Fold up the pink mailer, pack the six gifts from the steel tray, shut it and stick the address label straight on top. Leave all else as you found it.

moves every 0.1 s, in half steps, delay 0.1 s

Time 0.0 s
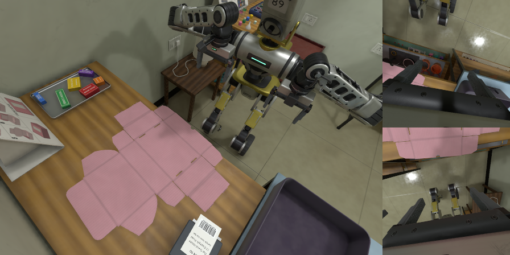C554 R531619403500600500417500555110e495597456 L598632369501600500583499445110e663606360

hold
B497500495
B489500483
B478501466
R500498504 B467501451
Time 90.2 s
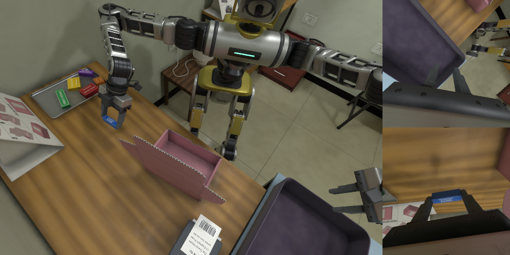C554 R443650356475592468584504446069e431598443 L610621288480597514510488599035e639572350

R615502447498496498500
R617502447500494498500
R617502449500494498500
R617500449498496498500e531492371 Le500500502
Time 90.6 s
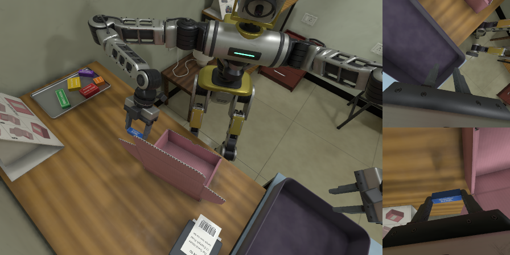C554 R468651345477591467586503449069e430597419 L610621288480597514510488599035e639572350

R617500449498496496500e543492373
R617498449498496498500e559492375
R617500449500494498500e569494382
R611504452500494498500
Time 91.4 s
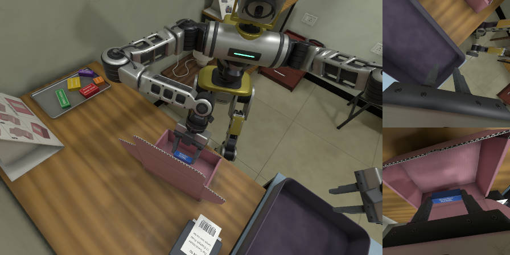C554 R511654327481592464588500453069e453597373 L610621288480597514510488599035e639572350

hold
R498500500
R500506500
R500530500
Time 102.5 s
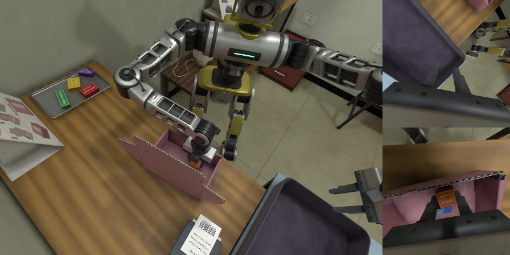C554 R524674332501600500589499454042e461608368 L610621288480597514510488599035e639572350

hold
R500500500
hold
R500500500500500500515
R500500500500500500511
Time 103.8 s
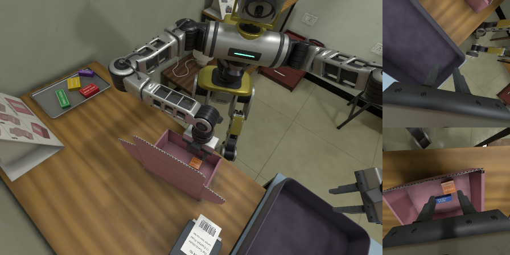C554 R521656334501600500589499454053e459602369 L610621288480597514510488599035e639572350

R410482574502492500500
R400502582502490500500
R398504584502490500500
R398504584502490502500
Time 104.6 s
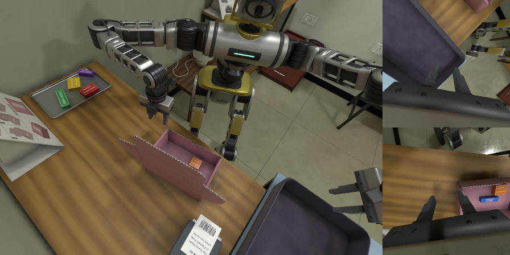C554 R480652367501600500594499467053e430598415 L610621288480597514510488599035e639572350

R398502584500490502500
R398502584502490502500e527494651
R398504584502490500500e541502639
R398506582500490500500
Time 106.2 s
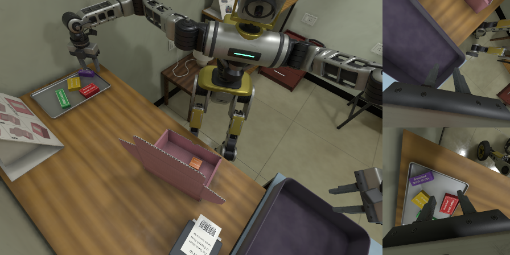C554 R393658438502600500600498494053e451597481 L610621288480597514510488599035e639572350

R417510562500492502500e471508467
R451506537502494502500
R482504512
hold
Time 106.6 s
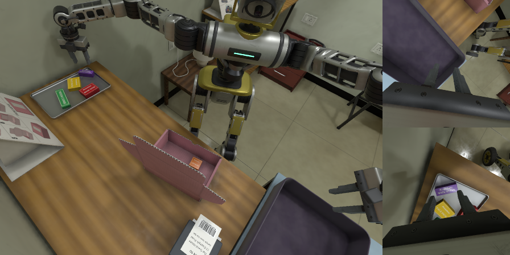C554 R379660449501600500600499500053e446598475 L610621288480597514510488599035e639572350

hold
hold
hold
R500498496
hold
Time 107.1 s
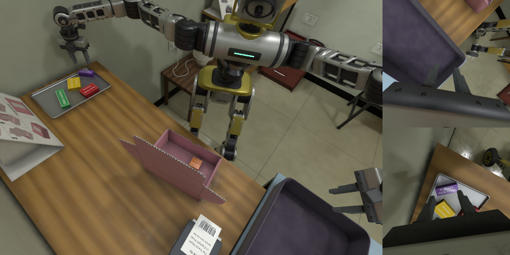C554 R379660449501600501600499500053e446598475 L610621288480597514510488599035e639572350

R500500498
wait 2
R498528500500500500531
R498554500
R500558500
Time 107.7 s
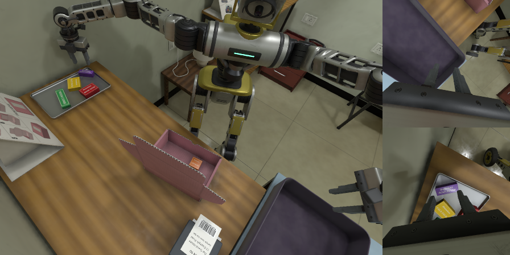C554 R379662449501600501600499500062e445599474 L610621288480597514510488599035e639572350

R500546500
R500538500
R500530500e498518496
R500518500
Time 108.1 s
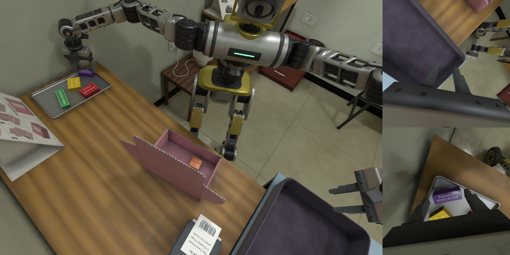C554 R379673449501600501600499500084e444602473 L610621288480597514510488599035e639572350

hold
hold
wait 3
R502500502
hold
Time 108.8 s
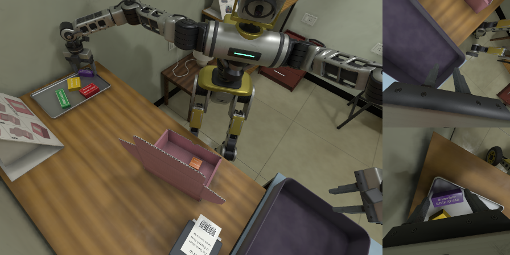C554 R379675449501600501600499500084e444603473 L610621288480597514510488599035e639572350

hold
hold
R500500500500502500480
hold
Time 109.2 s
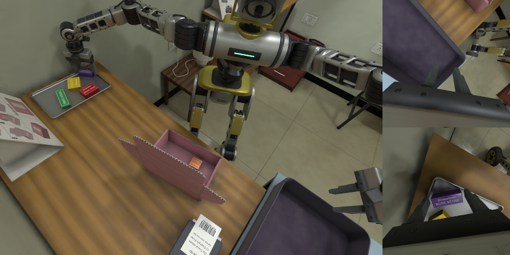C554 R379675449501600501600499500084e445603473 L610621288480597514510488599035e639572350

hold
hold
R500500500500498500493
R500500500500498500504
hold
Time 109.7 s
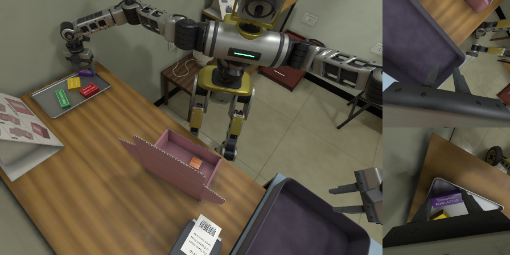C554 R379675449501600501600499499069e445603473 L610621288480597514510488599035e639572350

hold
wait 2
R502446498
R508398494
R537400471500494500500e521466528
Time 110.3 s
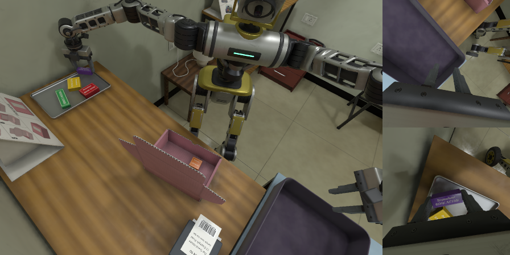C554 R379668449500600501600500500069e445602474 L610621288480597514510488599035e639572350

R569434444500486500500e527482533
R588464426500482500500
R598480420500480498500
R602486418500480498500e514498514
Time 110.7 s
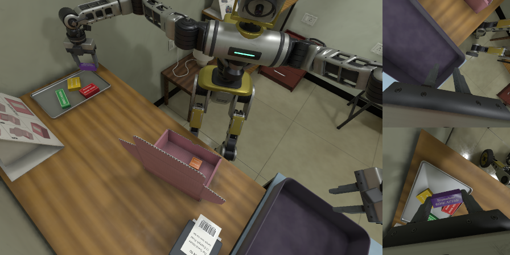C554 R394655437499600501600501510069e450596480 L610621288480597514510488599035e639571350

R600486418500480498500
R598488416498478498500
R600488414498478498500
R600490414500480498500e475500475
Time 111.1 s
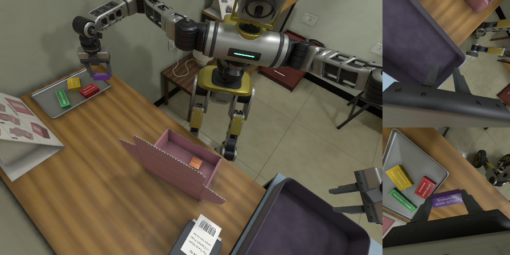C554 R415652419500600501597500525069e452594482 L610621288480597514510488599035e639572350

R602490414500480498500e467506467
R600490414500478498500e459504455
R598490414500478498500e451502437
R600492416500480498500e446508419
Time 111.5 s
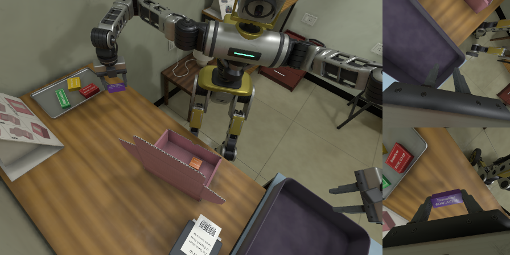C554 R436650401500600501592500539069e445594474 L610621288480597514510488599035e639572350

R602492416498480500500
R600494418498480500500
R600496418500480498500
R598500416500480498500
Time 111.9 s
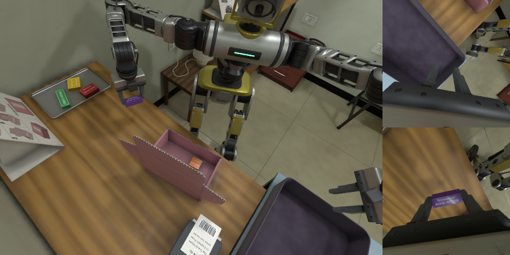C554 R457649383500600501585500553069e434595454 L610621288480597514510488599035e639572350

R598504414500480498500
R598504414500480498500
R598502416498478500500
R598500418498478500500
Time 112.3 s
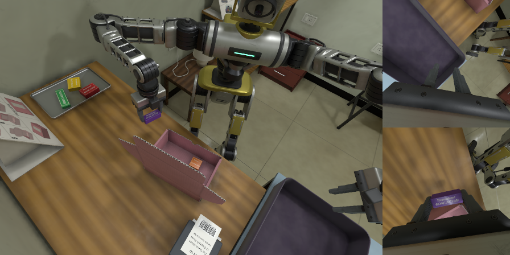C554 R479649365500600501576499565069e429597422 L610621288480597514510488599035e639572350

R598500418498480500500e547506359
R598502416498480498500e557500371
R598504416498480498500
R598502418500480500500
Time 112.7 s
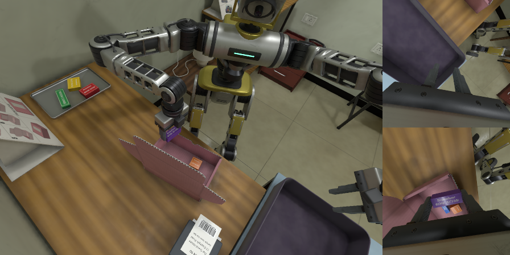C554 R500650348500600501565499576069e439599392 L610621288480597514510488599035e639572350

R598500418500478500500
R598500418498478500500
R594502418498480498500
R578510430498484498500
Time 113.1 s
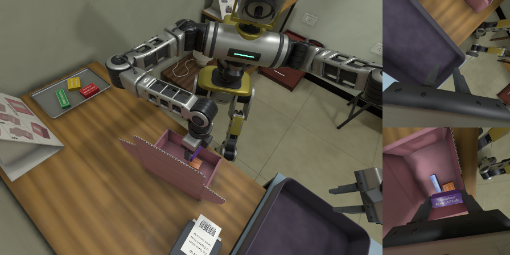C554 R521650331499600502553499585069e457599370 L610621288480597514510488599035e639572350

R557520449498488500500
R527518471
hold
R498500498
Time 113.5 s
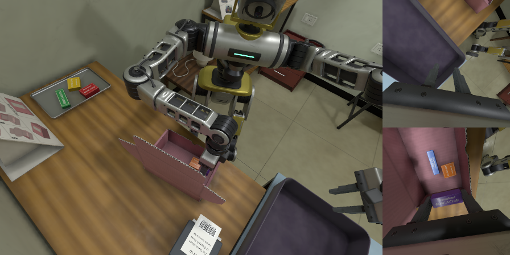C554 R532653322499600501547499588069e471601361 L610621288480597514510488599035e639572350

hold
R500504498500498500500
R498528498
R498556500
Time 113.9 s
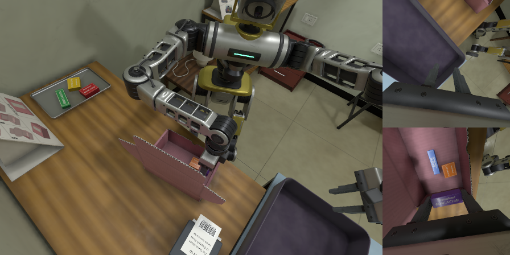C554 R531654322500600501546500589069e471601361 L610621288480597514510488599035e639572350

R498570500
R500568498
R500556500
R500544500
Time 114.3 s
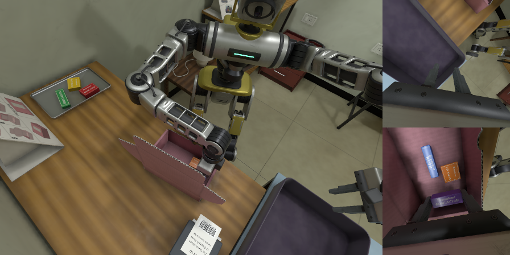C554 R531668322499600501546499589069e472607361 L610621288480597514510488599035e639572350

R500536500
R500530500
R500518500
hold
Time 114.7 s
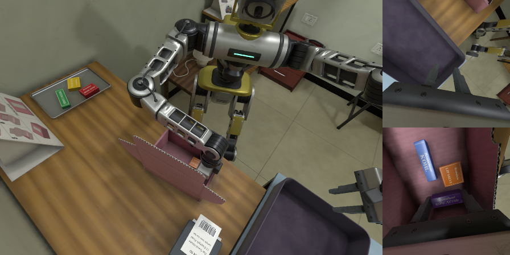C554 R531675322500600501546499589069e472611362 L610621288480597514510488599035e639572350

hold
hold
R500498500500500500514
R500498500500500500511
hold
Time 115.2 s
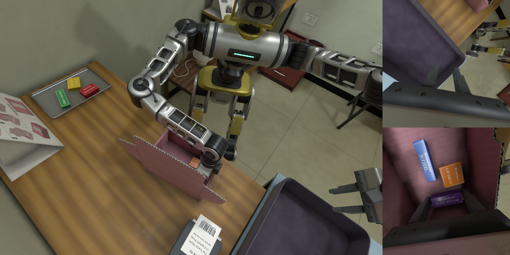C554 R531675322500600501546499589083e472611362 L610621288480597514510488599035e639572350

hold
R500472498
R500420498
R488388504500502500500
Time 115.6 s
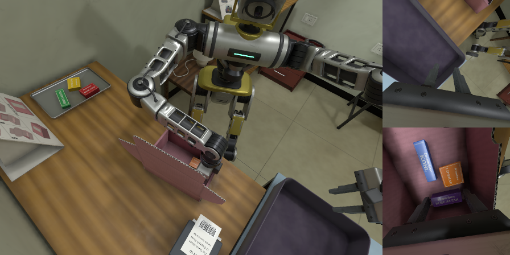C554 R531673321500600501546499589080e472610362 L610621288480597514510488599035e639572350

R468392517500504500500
R439424533500504500500
R407464548500506500500
R389492556502510500500
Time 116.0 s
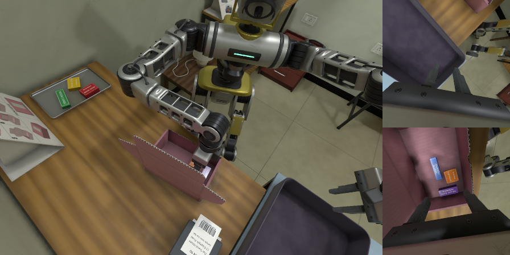C554 R524652325500600500548500588080e464601365 L610621288480597514510488599035e639572350

R383502561502510500500e408496586
R385504559502510500500e416494594
R383506559502510500500e424494602
R383506559502510500500
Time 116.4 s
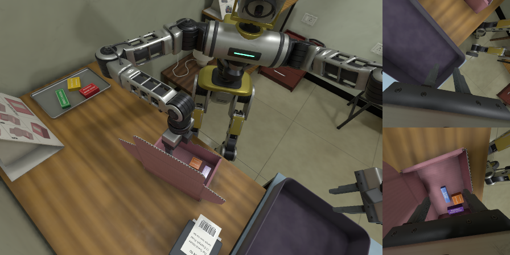C554 R500651337500600500554500584080e445599383 L610621288480597514510488599035e639572350

R383506561500510500500
R383502561500508500500
R381502559502508502500
R383500559502510502500
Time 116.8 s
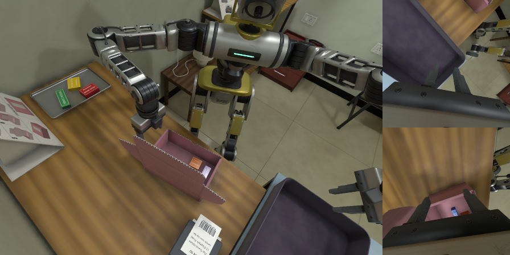C554 R475652350501600500560500580080e432599408 L610621288480597514510488599035e639572350

R385502559502510500500
R385504559500510500500
R383506559500510502500
R383510559500510502500
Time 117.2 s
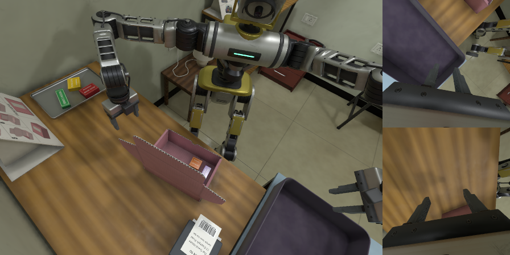C554 R450652362501600500566499576080e429598431 L610621288480597514510488599035e639572350

R383514559500510500500
R383516559500510500500
R383516559502508502500e509496544
R385516559502508502500e509500532
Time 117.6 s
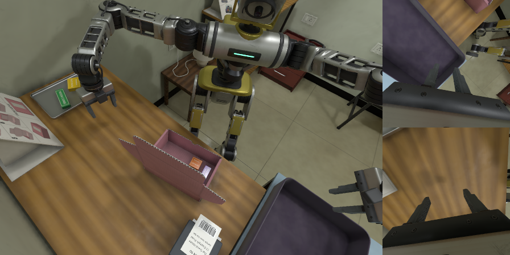C554 R425655374501600500571499570080e431595446 L610621288480597514510488599035e639572350

R385516557500510500500e506500520
R385516557500510500500e502500508
R387516557500510502500e500502500
R387516557500510502500e496504486
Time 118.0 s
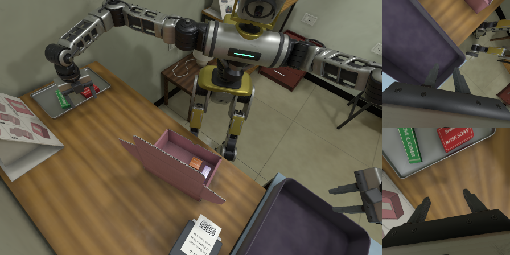C554 R401658387501600501576499566080e433595451 L610621288480597514510488599035e639572350

R385516559500510502500
R391516554500508502500
R405514548500506502500
R425512534500506502500
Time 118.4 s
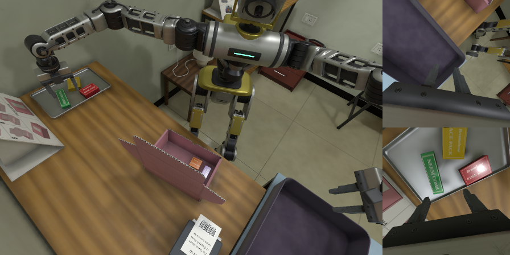C554 R377662399501600500580499560080e431596445 L610621288480597514510488599035e639572350

R460506517
R488502502
hold
hold
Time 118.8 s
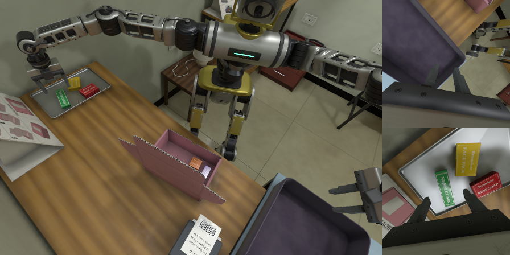C554 R367663405500600500582500558080e430597438 L610621288480597514510488599035e639572350

hold
hold
R500500498
hold
hold
